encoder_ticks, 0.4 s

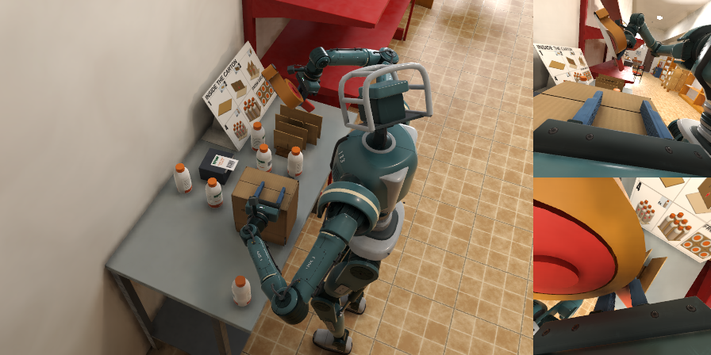R joints 74 79 -55 126 93 -89 4, 395 -301 1149, 30 16 -94, 66 -75 8, 22. L joints 30 74 -56 123 -13 41 -107, 333 112 1105, 5 -100 -1, -100 -5 0, 66. Torso joints 485. Base. Camera -60 1055 2432, 25 -57 -78, -92 -39 -1
2895,2949,1419,3480,3107,1040,2092,22,2391,2886,1416,3449,1900,2516,829,66,485,0,0,2048

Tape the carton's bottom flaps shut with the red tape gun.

2910,2916,1388,3447,3062,1159,1985,0,2390,2886,1414,3448,1896,2514,829,66,484,0,0,2048
